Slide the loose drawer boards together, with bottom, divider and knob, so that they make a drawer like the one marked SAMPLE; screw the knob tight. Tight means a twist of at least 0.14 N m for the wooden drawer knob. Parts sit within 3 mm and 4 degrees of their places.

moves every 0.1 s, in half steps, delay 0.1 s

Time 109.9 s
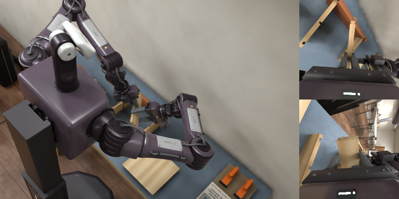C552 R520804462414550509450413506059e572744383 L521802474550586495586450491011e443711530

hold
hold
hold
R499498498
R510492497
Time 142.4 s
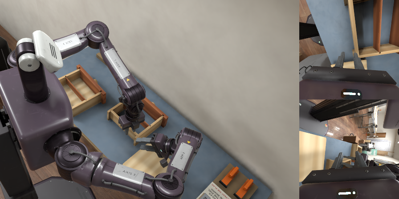C552 R523795416420550534454413519040e534726337 L515817445500600500588500548028e470717495

B456518429
B458516434
B463514442
B469512451
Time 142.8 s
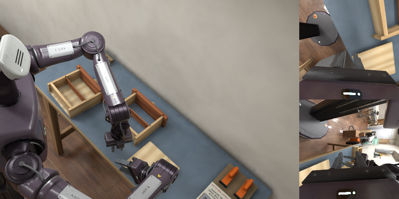C552 R500794388431550552460413529040e488726307 L499817418500600500597500525028e468717477

B476509463
B484506475
B492503487
hold
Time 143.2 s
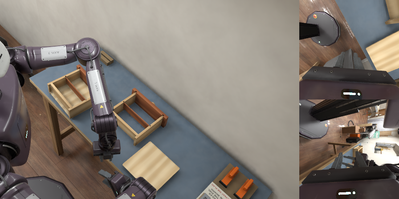C552 R489794379436550559463413533040e474726301 L491817409500600500599500516028e466717471

hold
hold
hold
hold
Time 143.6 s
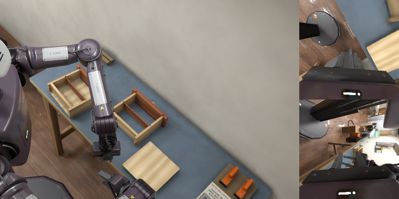C552 R489795379436550559463413533040e472726301 L491818409500600500599500515028e466717471

hold
hold
hold
R506504505499510498481
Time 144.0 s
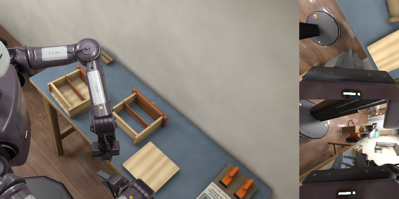C552 R489795379437550559463413533040e472726300 L490817409500600500599500515028e466717471

R514510509498520497500
R526518511495534496500
R536524515494548495500
R546526518495556494500
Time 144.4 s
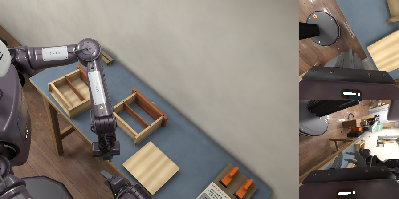C552 R493797380447552567467415541040e468730295 L491818409500600500599500515028e466717471

R550526517496558495500
R552526516500560497500
R554526515503560498500
R552524513506560498500e464514479
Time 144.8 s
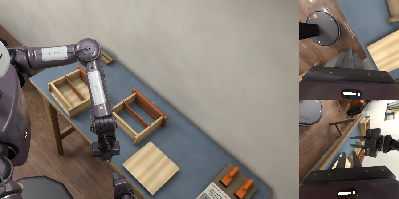C552 R504804383480555581485417553021e456737286 L491818409500600500599500515028e466717471

R552524513510560497500
R551524511513560498500
R548524511514558499500
R542526509513550498500
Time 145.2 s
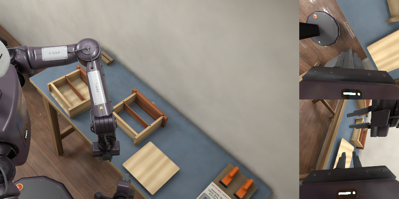C552 R516809386518550585508413549021e450741282 L491818409500600500599500515028e466717471

R532526506513538498500
R518522504509524498500
R507516502
R500508503
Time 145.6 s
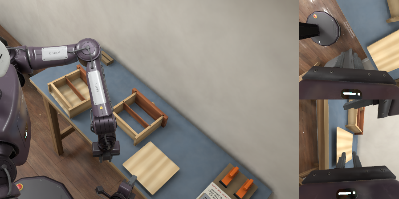C552 R523815387542543580520410537021e449747283 L491818409500600500599500515028e466717471

R497502502500502500500
hold
hold
R498498501
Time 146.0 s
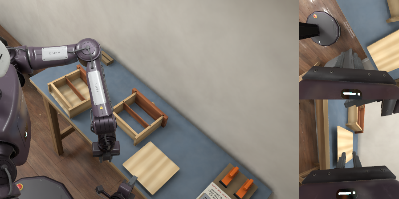C552 R523816387544542579521409537021e449747284 L491818409500600500599500515028e466717471

hold
hold
hold
R498498504
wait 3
R500510503506500495500
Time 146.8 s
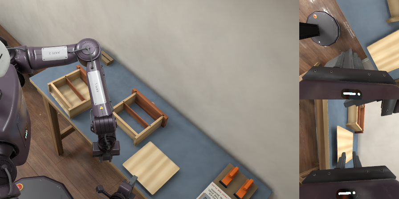C552 R524816387544542579521409537021e449747284 L491818409500600500599500515028e466717471

R503524508516500491500
R507544512526500485500e517554532
R511558514534500479500
R510564517539500478500
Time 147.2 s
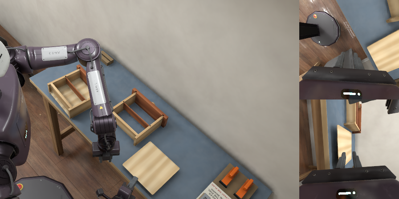C552 R525822388546530584515405526021e451754287 L490818409500600500599500515028e466717471

R509558518536500481500
R509538526522502486500
R513518530511502492500
R515506534
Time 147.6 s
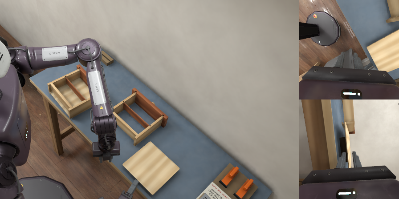C552 R528834393548503588501400503021e451774302 L491818409500600500599500515028e466717471

R515502534
R514498525500500500500
R509498516500500500479
R502498509
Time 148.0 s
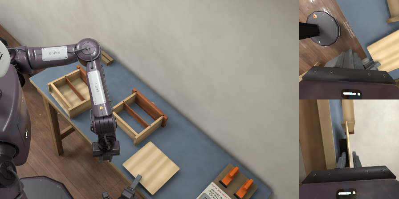C552 R531835399548500588500400500021e453778309 L491818409500600500599500515028e466717471

R498496504
hold
hold
hold
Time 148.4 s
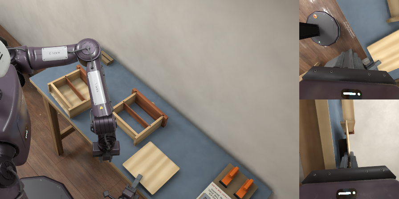C552 R532835400548500588500400500006e453778310 L491818409500600500599500515028e466717471

hold
hold
R497490500 L503496518500494500508
R492482496 L509494538500488500500
R477476482 L518492567500480500500
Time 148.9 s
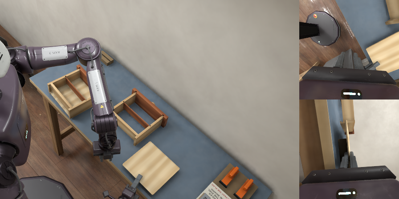C552 R532834399548501588500400501005e453777309 L492817411500600500598500518028e466717472

R457474467502500499500e486476458 L525492589500472500500
R435478454e474470449 L532490601499468498500
R417482457e466472448 L532490606500466500500
R407488493 L531490607500466500500
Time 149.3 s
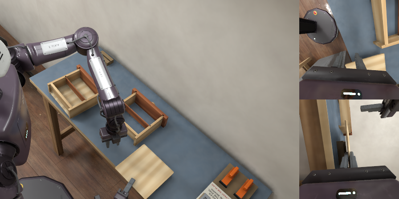C552 R521830391548501587500400501005e449772299 L498815431500600500592500539036e461716486

R403490534 L534490607500466500500
R400490560502500499500 L535490609500466500500e474494542
R402492572 L533492603500468500500
R400490576502500499500 L527498585502472499500
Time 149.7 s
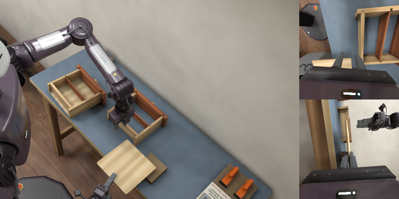C552 R500828399549500587500400500005e443770293 L505814454500600500579501561036e454715498

R397490573e490530520 L517508562502480499500
R399492572502500499500e491534527 L507514532500490500500
R405494570e485540534 L500514510500496500500
R421502565e483542538 L500508500
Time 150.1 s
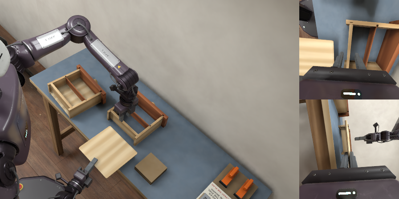C552 R478827415549500587500400500005e440776297 L509816466500600500571501571036e451716503

R445516557e485542544 L500502500
R479536546e493538548 L499500498
R507552535500500500500e497534550 L497502500
R521552527e501528547
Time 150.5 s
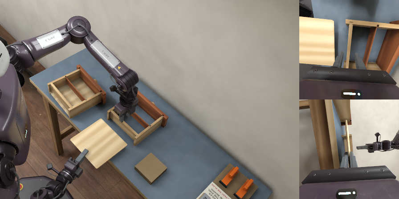C552 R469833427549500587500400500005e437785306 L509817466500600500570500571036e452717502

R522540523
R518524517
R507510510
R502500503
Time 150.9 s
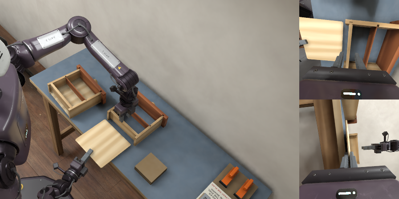C552 R473841432549500587500400500005e436790315 L509817466500600500570500571036e452717503

hold
hold
R499498498
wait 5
R498498497 L499498496
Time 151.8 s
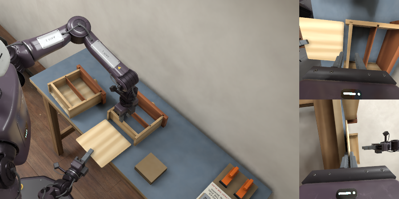C552 R474841432549500587500400500005e437790315 L509817466500600500570500571036e452717503

hold
hold
hold
R500498500 L498510497
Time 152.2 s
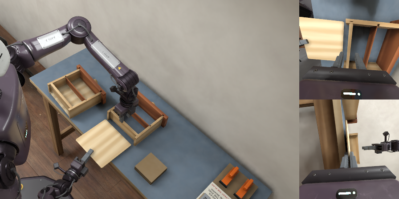C552 R474841431549500587500400500005e437790315 L509817466500600500570500571036e452717502

R502498499 L496520495
R504498499 L498532494
R506498498 L501538494
R507498500 L499538498
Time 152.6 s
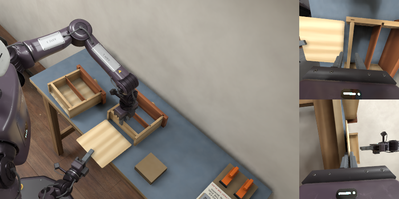C552 R474841431549500587500400500005e437790315 L509823465500600500570500571036e453720501

R506498501 L497530500
R503496500 L497520500
L497512500
L497506500
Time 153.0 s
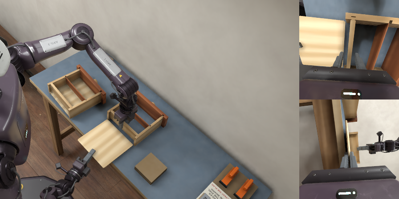C552 R476841431549500587500400500005e437790315 L509829465500600500570500571036e454724500

hold
hold
L499498498500500500464
hold
L497498500
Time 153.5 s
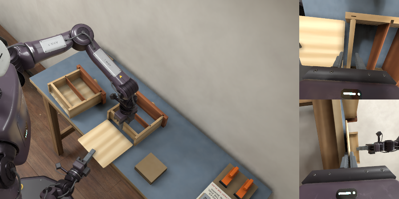C552 R476841431549500587500400500005e437790315 L509829464500600500570500571036e454724500

hold
hold
hold
hold
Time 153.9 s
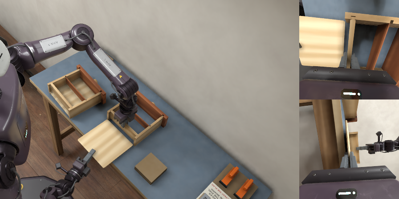C552 R476841431549500587500400500005e437790315 L509829465500600500570500571011e454724500

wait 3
R500498500
R501498502
R502498503
R504498505
R505498506
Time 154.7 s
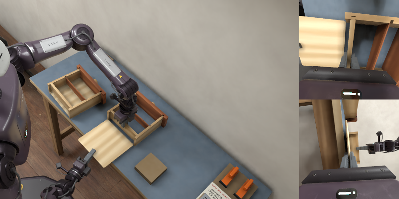C552 R476841432549500587500400500005e437790316 L509829465500600500570500571011e454724500

R506496508
R505496506
R502496503503500498500
hold
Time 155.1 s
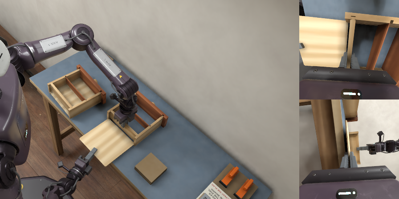C552 R478841434549501587500400501005e438790317 L509829465500600500570500571011e454724500

hold
hold
hold
L494498495
R500496500 L490498490
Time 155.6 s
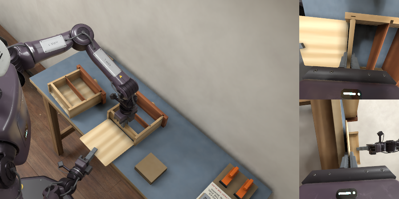C552 R478841434549500587500400500005e438790317 L509829465500600500570500571011e454724500

L482498483
R500496500 L473498475e502496499
R500496500 L466498468e502494499
R501496502 L461498462
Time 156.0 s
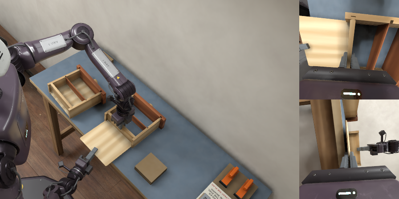C552 R478841434549500587500400500005e438790317 L505829461500600500570500571011e454724500

R502496503 L456498458
L455498457
R501496502 L456498458
R502496503 L457498457
